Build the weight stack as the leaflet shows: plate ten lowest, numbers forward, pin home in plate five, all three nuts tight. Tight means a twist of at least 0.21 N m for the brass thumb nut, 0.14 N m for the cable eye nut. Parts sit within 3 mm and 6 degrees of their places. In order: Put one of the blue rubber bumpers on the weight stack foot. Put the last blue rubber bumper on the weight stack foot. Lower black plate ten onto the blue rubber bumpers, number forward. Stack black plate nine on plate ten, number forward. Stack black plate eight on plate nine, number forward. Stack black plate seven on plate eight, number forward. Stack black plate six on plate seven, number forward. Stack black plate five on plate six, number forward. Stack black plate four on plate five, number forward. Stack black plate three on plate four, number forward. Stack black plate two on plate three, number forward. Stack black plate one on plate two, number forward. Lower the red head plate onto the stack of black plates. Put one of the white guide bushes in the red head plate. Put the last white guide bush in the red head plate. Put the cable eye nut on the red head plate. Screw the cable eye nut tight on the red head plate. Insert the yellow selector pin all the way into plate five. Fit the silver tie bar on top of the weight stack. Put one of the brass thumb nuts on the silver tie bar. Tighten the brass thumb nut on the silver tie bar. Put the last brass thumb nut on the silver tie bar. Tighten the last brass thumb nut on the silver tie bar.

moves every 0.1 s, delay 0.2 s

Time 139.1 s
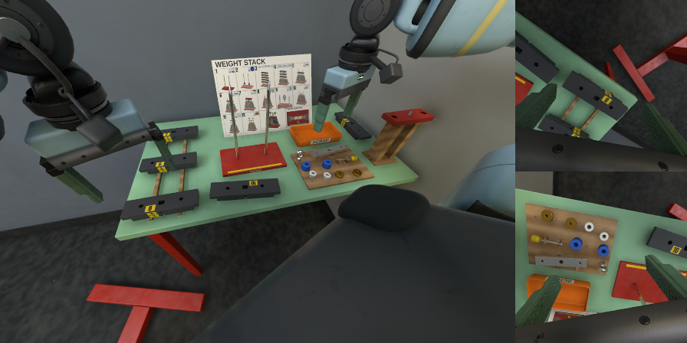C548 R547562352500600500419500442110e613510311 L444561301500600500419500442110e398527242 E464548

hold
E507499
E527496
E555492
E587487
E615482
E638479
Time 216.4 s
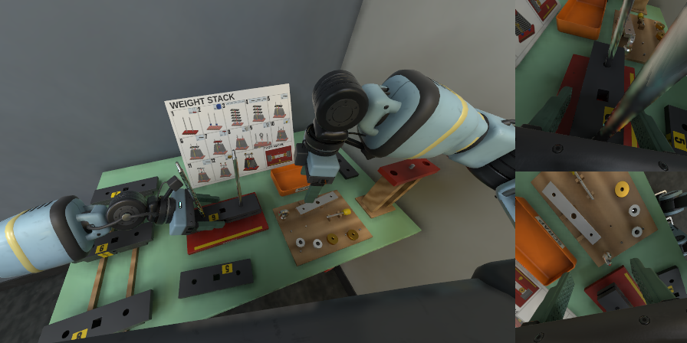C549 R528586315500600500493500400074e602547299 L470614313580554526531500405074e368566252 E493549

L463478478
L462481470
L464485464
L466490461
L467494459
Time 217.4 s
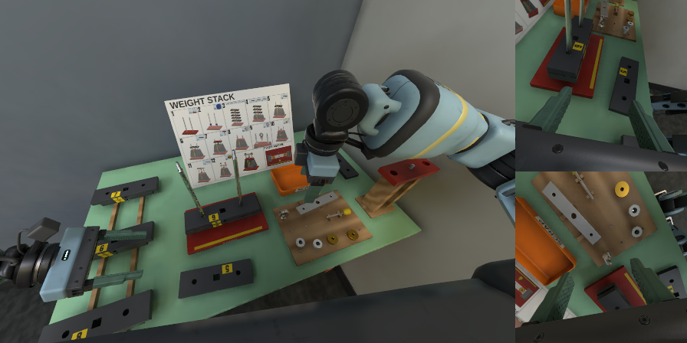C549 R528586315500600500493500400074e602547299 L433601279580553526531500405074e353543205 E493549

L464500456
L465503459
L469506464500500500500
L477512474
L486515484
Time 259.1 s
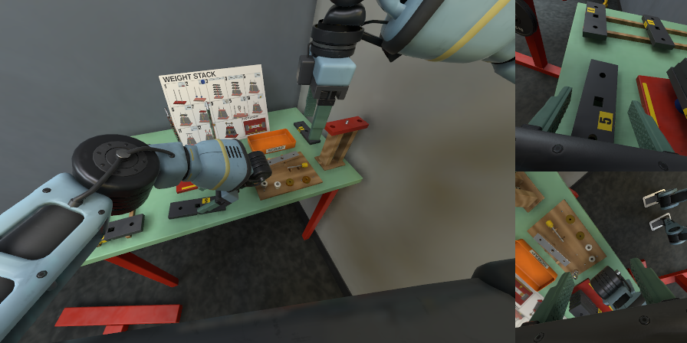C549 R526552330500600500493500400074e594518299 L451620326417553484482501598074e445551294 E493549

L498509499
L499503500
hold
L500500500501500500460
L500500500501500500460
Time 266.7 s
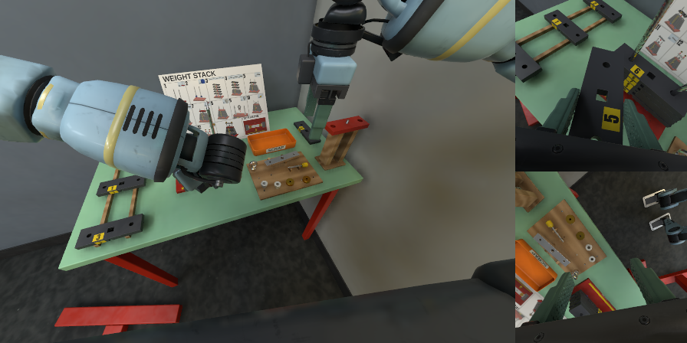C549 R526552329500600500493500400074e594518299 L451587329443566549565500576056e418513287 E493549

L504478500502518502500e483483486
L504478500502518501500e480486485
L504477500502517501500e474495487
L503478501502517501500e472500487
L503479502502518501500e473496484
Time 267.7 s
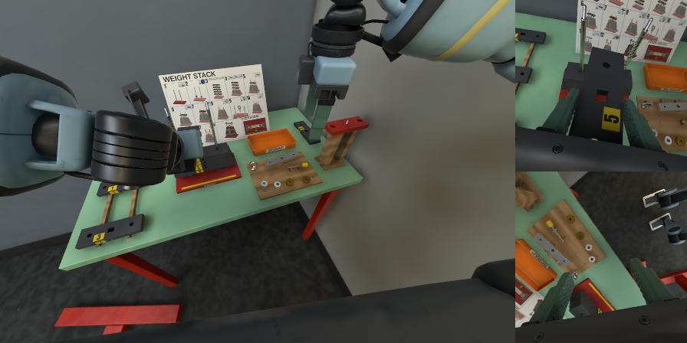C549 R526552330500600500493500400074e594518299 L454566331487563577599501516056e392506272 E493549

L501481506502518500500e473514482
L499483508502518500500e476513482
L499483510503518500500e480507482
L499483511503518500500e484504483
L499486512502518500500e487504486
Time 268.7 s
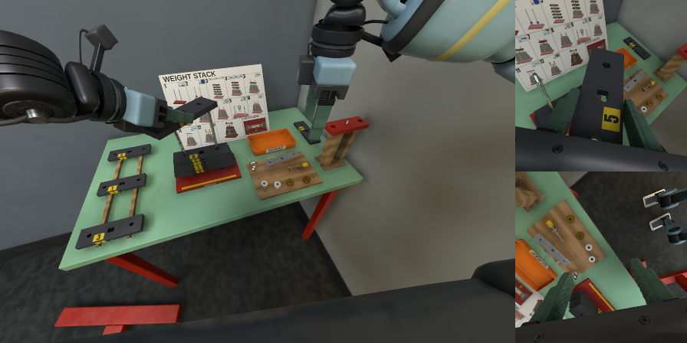C549 R526552329500600500493500400074e594518299 L454552342541560569586500448056e372513255 E493549

L496497516503517499500e497527510
L495496517502518499500e500528513
L494496517502518498500e505524516
L494497518502518498500e509523519
L494497520502518499500e514519522
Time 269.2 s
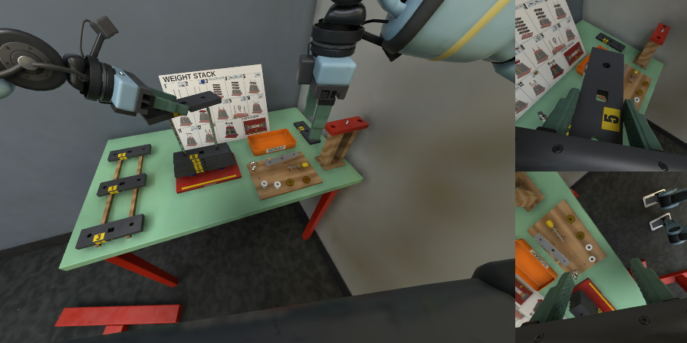C549 R526552329500600500493500400074e594518299 L452551351563558551563500422056e371524259 E493549

L494497521503517498500e519517525
L494501519502515498500e521514524
L493503517502512498500e521510522
L496506511502507498500e513507512
L498513504e504508505
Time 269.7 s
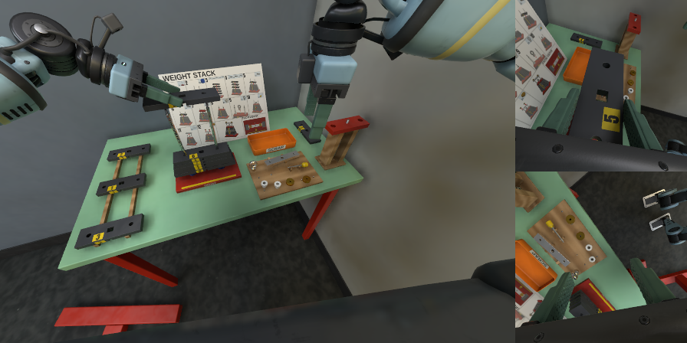C549 R526552329500600500493500400074e594518299 L448552361578556529535500406056e380534272 E493549

L499511501e499507500
L498510499e498507500
L498506498e498505500
L499499499500500498500e499501500
hold
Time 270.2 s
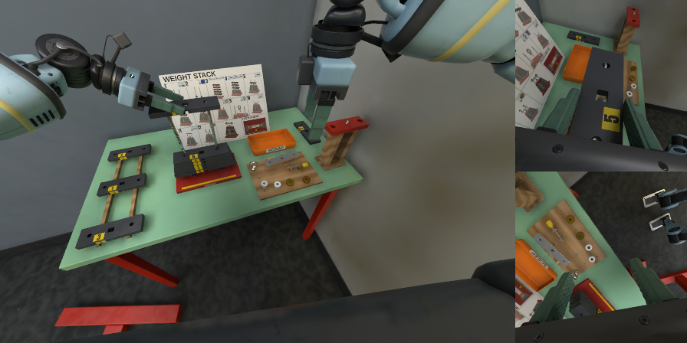C549 R526552329500600500493500400074e594518299 L447559364579555526531501405056e383538275 E493549

hold
hold
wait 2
L500497498
hold
hold
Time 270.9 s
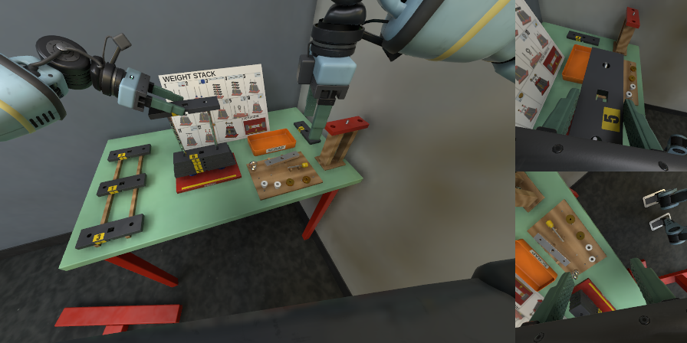C549 R526552329500600500493500400074e594518299 L447559364580554526531500405056e383538275 E493549

hold
L501497501501501498500
L501497502
L501500501
L501503500
L500504499
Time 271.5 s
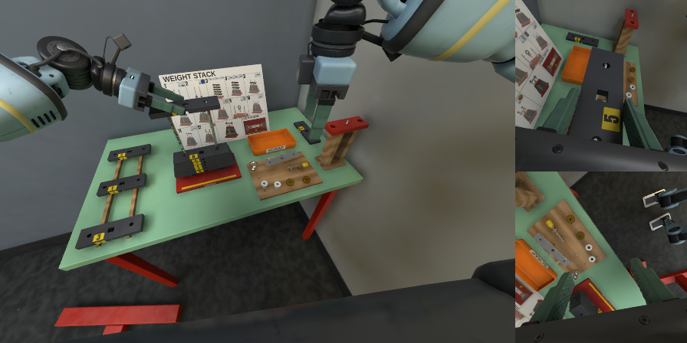C549 R526552329500600500493500400074e594518299 L447559364581553526530500405056e383539275 E493549

L500503499
hold
L500498499
hold
hold
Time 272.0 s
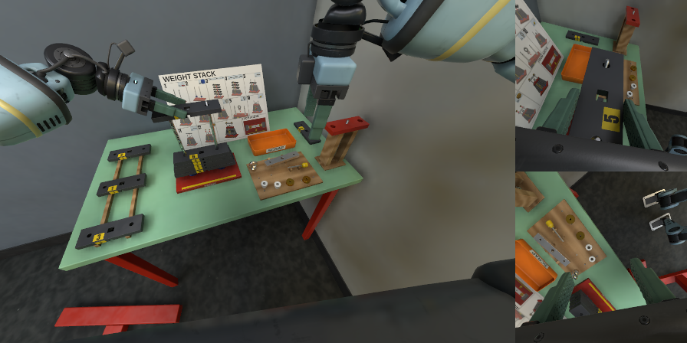C549 R526552329500600500493500400074e594518299 L447562364581553526530500405056e383540276 E493549

L500507499
L500518499
L500532499
L499539500
L499544500
L500543500
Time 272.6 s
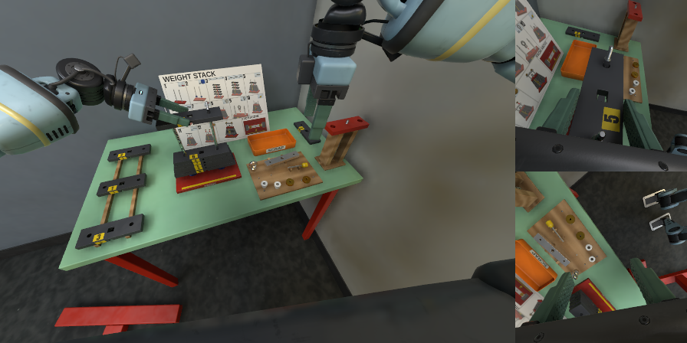C549 R526552329500600500493500400074e594518299 L448570364581553526530500405056e383544275 E493549

L500538500e504518501
L500531500e504513501
L499521499
L499514499
L500509499
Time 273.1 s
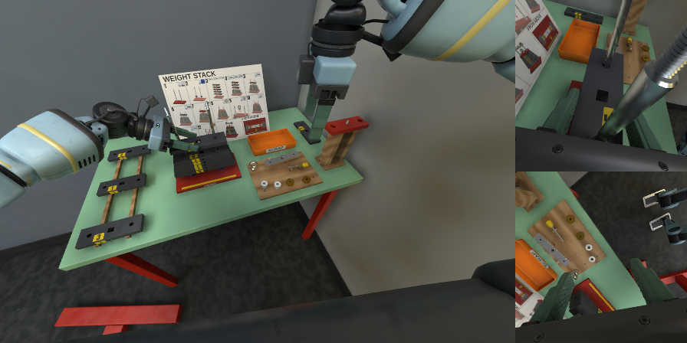C549 R526552329500600500493500400074e594518299 L448593365581553526530500405056e385555276 E493549

L500507499
L500504499
L501501499500500500518
hold
L500498499
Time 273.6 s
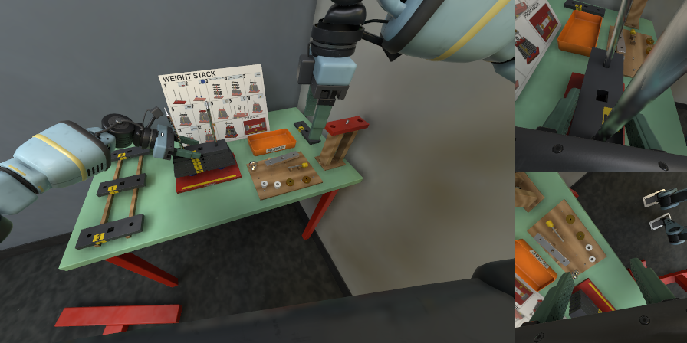C549 R526552329500600500493500400074e594518299 L447599364581553526530500405056e386558275 E493549

hold
hold
hold
hold
hold
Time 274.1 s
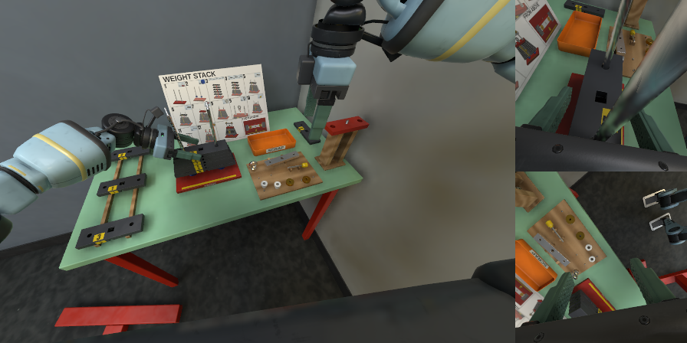C549 R526552329500600500493500400074e594518299 L447599364581553526530500405074e386558276 E493549

hold
hold
L500501501
hold
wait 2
L491495497
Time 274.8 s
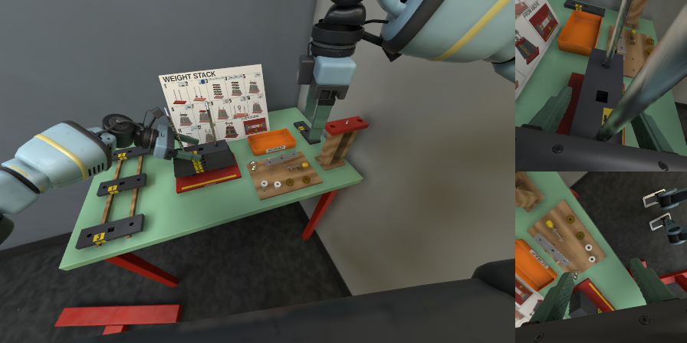C549 R526552330500600500493500400074e594518299 L447599365581553526530500405074e386559276 E493549

L481488493
L473481486
L471478479
L471477471
L474478464
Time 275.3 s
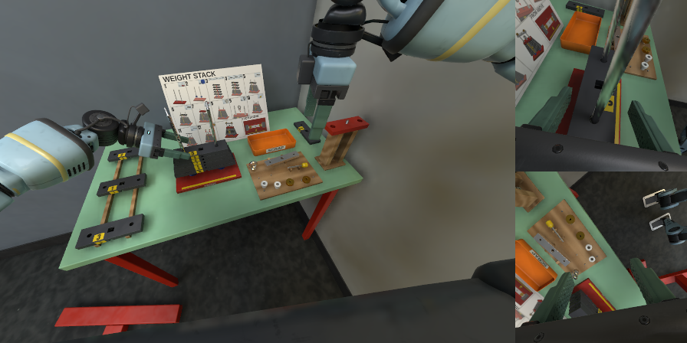C549 R526552329500600500493500400074e594518299 L439594360580554526531500405074e381556272 E493549

L479477460
L482477459
L483478458500500499500e476485461
L483479457e479488459
L483478457e482490458
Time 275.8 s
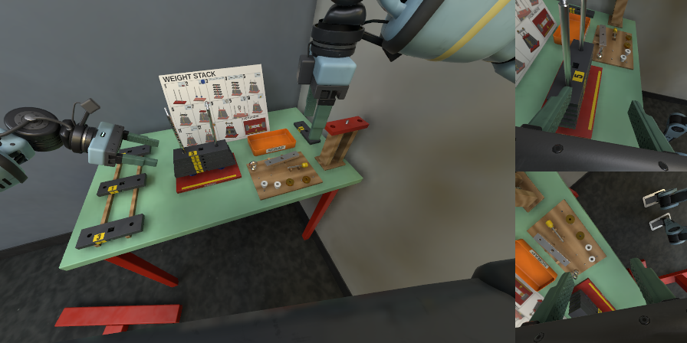C549 R526552329500600500493500400074e594518299 L426581340580554526531501405074e364550253 E493549

L483478458
L484479460
L486481464
L489485472
L492490480
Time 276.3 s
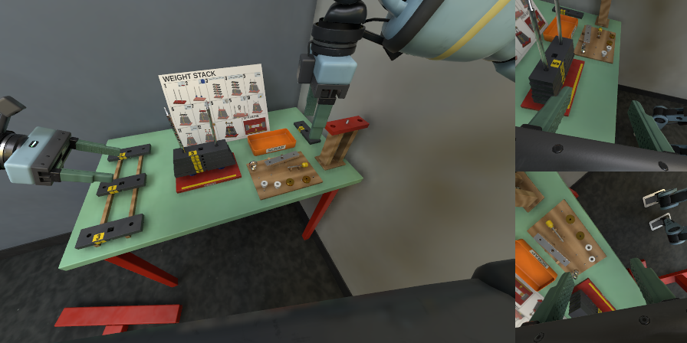C549 R526552329500600500493500400074e594518299 L417570317580553527531501405074e355544230 E493549

L496495490
L499498497
hold
hold
B501500500
B507502500
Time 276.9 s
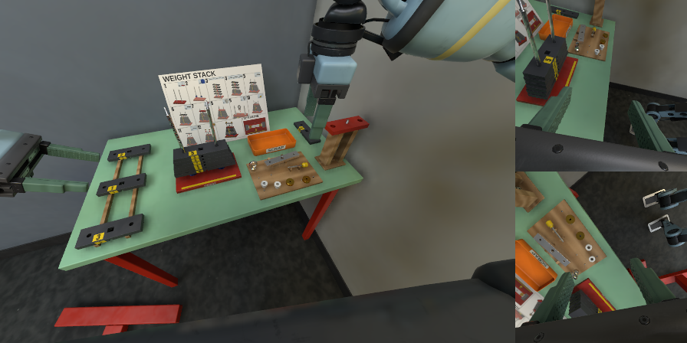C549 R526552329500600500493500400074e594518299 L414566310581553526531500405074e353543220 E493549

B518506500
B531511500
B543514500
B552516499
B557518499
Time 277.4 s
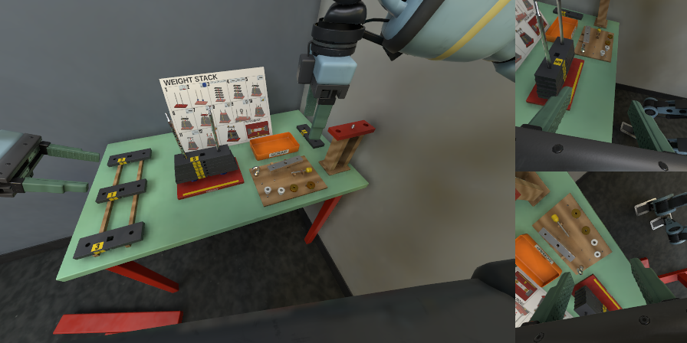C548 R526552330500600500493500400074e594518297 L414566310581553527531501405074e354543219 E493549

B558519500
B556519500
B552517500
B544514499
B534511500
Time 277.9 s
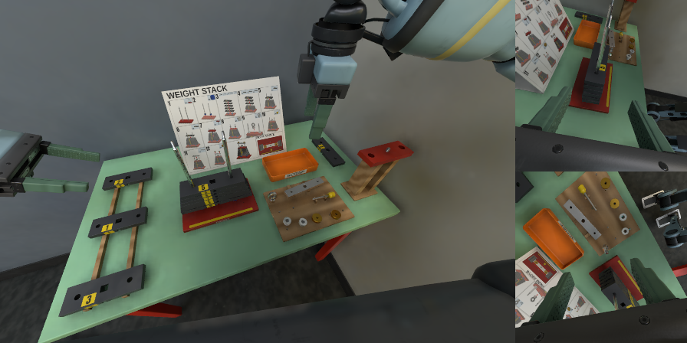C549 R526552329500600500493500400074e595518296 L414566310581553526531500405074e355543217 E493549

B522507500
B509503500
hold
hold
hold
